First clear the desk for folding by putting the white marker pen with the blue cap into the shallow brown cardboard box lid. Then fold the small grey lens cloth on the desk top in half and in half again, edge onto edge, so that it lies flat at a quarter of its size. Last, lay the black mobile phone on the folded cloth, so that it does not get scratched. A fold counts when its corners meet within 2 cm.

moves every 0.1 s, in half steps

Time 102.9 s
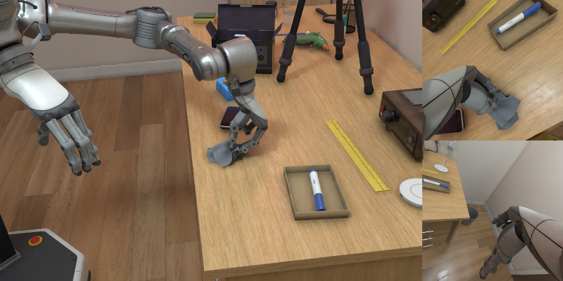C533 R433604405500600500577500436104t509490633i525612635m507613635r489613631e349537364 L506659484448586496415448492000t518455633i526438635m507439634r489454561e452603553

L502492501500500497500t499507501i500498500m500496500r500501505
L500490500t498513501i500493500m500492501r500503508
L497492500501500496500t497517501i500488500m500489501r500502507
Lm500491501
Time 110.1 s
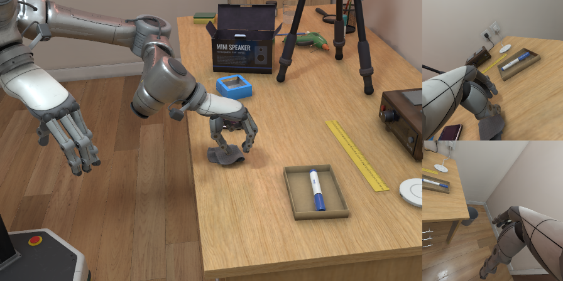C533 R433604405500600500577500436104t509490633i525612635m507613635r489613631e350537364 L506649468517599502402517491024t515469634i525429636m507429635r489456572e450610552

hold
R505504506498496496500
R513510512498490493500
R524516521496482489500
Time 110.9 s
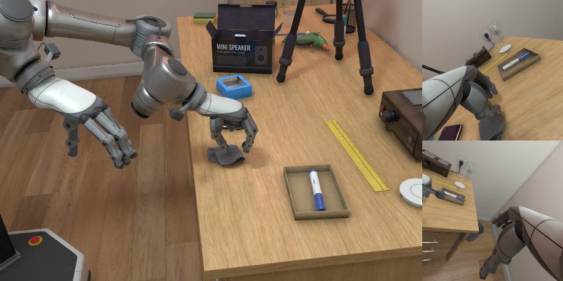C533 R446612413517598494589483458104t509490633i525612635m507613635r489613631e355542366 L506649468517599502402517491024t515469634i525429636m507429635r489456572e450610552

R542532534492470477500
R542532534491470478500
R542534531491472478500
R542538531495472476500
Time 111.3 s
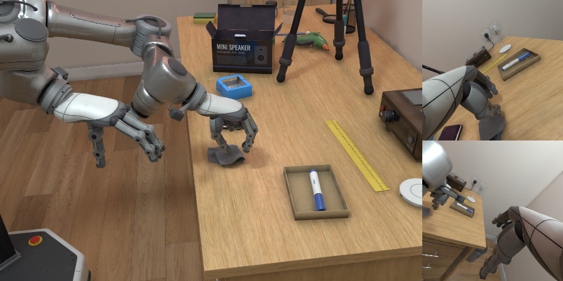C533 R456619421533594493592467479104t509490633i525612635m507613635r489613631e359549368 L506649468517599502402517491024t515469634i525429636m507429635r489456572e450610552

R543542529496470475500
R542546527499472474500
R542550527502472474500
R542552527502472474500
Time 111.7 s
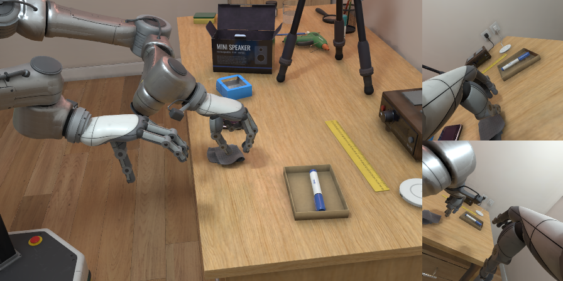C533 R466629427549587501587451499104t509490633i525612635m506613635r489613631e363563367 L506649468517599502402517491024t515469634i525429636m507429635r489456572e450610552

R541552528504472475500e496638489
R538550526504472478500e474702488
R534546515504476478500e465706504
R531542508502480477500e472656521
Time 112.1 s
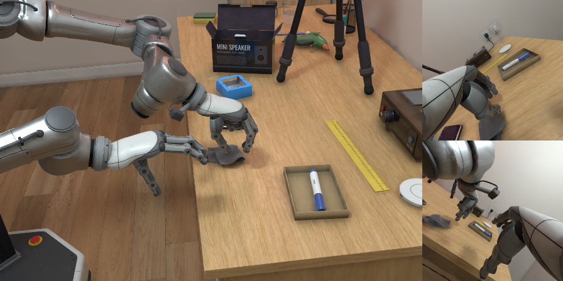C533 R475639433560579513578439514104t509490633i525612635m506613635r489613631e359596367 L506649468517598502402517491024t515469634i525429636m507429635r489456572e450610552

R530542513502480477500e488608533
R526536515503482480500e498568533
R520528510504486485500e504540528
R511516506502492491500
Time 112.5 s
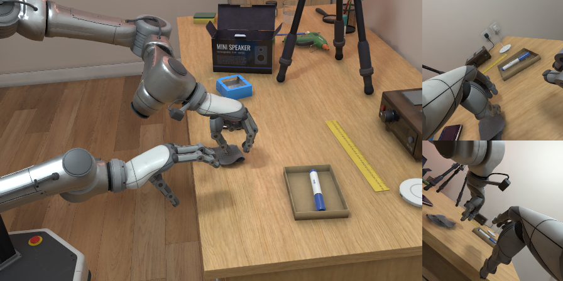C533 R481646436566572522568430522104t509490633i525612635m506613635r489613631e358611372 L506650468517599502402517491024t515469634i525429636m507429635r489456572e450609552

R503504502
R498498499501500498500
R497498500
hold
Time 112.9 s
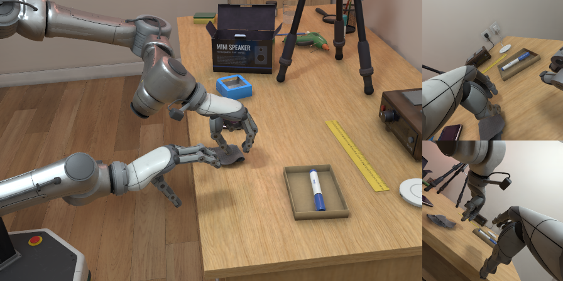C533 R482647436567571522567430522104t509490633i525612635m506613635r489613631e358613373 L506649468517599502402517491024t515469634i525429636m507429635r489456572e450610552

Rm500499500
Ri498500500m499487501r500493501
Ri495500500m499454486r499465497
Ri493500500m499442464r499435471
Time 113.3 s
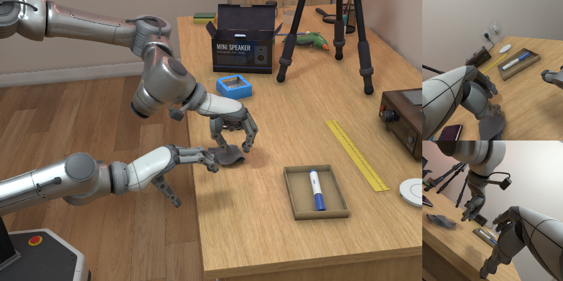C533 R482647436567571522567430522090t509490633i521612635m506581630r488590631e358613373 L506649468517599502402517491024t515469634i525429636m507429635r489456572e450610552

Ri494500499m501452451r500442448
Rm501479463r500469446
Rm501494483r501493472
Rm501498493
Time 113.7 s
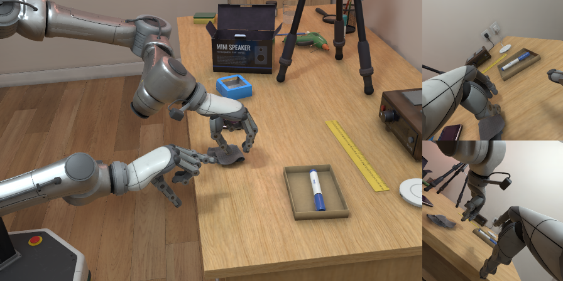C533 R482647436567571522567430522072t509490633i517608636m506547585r489543576e358613373 L506649468517599502402517491024t515469634i525429636m507429635r489456572e450610552

Rm500500495r501500496
R494498501t501505501i499500500 L497498500500502500500t500503500i500497500m500497500
R492500504501498498500t501508501i499496500 L499498502500508500500t499506500i500494500m500494500
R490502507501498496500t502511501i500493500 L498498503502516501500t499509500i500491500m500491500
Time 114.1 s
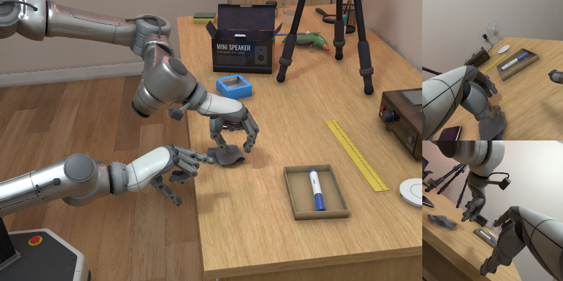C533 R481647436567570523567429523064t510496634i516605636m506547581r489544572e358614373 L506650468517599501402517495031t515473634i525425636m507425635r489456572e450609553

R488504509501498496500t502511500i500491500 L497496508502526501500t499508500i500492500m500492500
R486504512t501509500i500491500 L496498509502532501500
R485504514502498497500t502509500i500490500 L496500512503534502500
R482506514502498494500t502509500i500491500 L497500510503536502500
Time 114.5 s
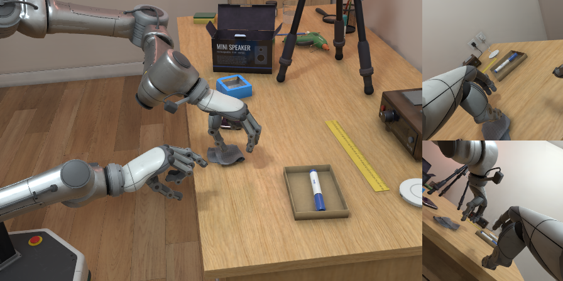C533 R479648439569569524565427523046t512508634i516592636m506547581r489544572e356619374 L506650470516599500403515519044t514479634i525419636m507419635r489456572e448605560

R480508517502498494500t502510500i500491500 L497498510500538503500
R478508519503498492500t502509500i500491500 L497498510500538503500e491462538
R477508520503496492500t502509500i500490499 L496498512503538502500e493460532
R477510520503496492500t501508500i500489499 L496498512503538502500
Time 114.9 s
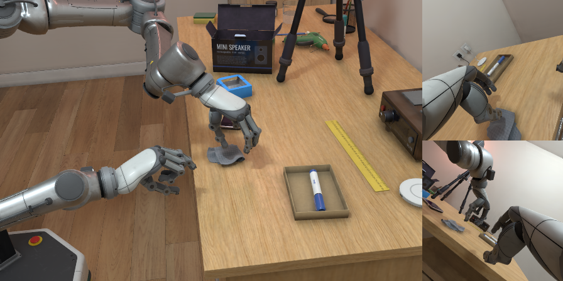C533 R475650443571565527561424523031t513518634i516583636m506547581r489544572e351628376 L505650472514599498410513542044t514479634i525419636m507419635r489456572e447597568

R479512524503498492500t501507500i500494500 L497500510502536504500
R480514527503498492500t501508500i500495500 L499500512502536504500
R480512530503496492500t501502500i500495500 L497498510500538503500
R480512530503496492500t501503500 L497496510500538503500
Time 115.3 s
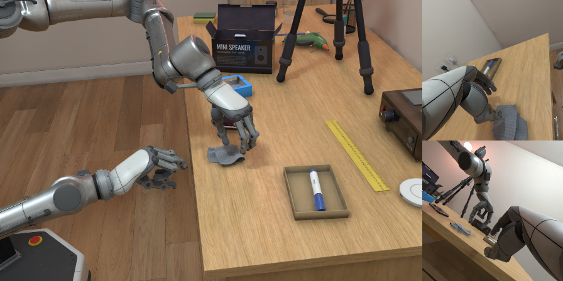C533 R471653449574560530556420522018t515526634i517574635m507547580r489544572e347637381 L505651474510599496428510568044t514479634i525419636m507419635r489456572e445590573

R481514528503496492500t500502499 L499498512503536502500
R483514530503498492500t501512497i501489497m500500498r500500498 L497500510503536502500
R486514532502498494500t500501500i499499500m500499500r500500499 L497498510502538504500
R490512533502498494500t500502500i500497499m500499500 L497498510502538504500
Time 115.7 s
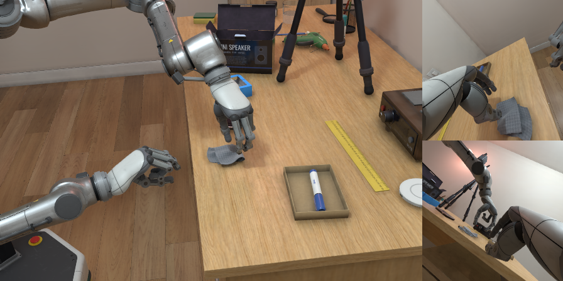C533 R468656456576556532552417522009t516532633i517568635m507547580r489544571e344644387 L505651477507600496449507586044t514479634i525419636m507419635r489456572e445583574

R494512535502498494500t500508498i501492498m500500498r500500498 L497498510503538502500
R493512532504498495500t500498501i500502501m500501500r500500501 L497498510503536502500
R493512532504498495500i499505501 L497498510503536502500
R493512530502500494500i499508502 L497500508503538502500
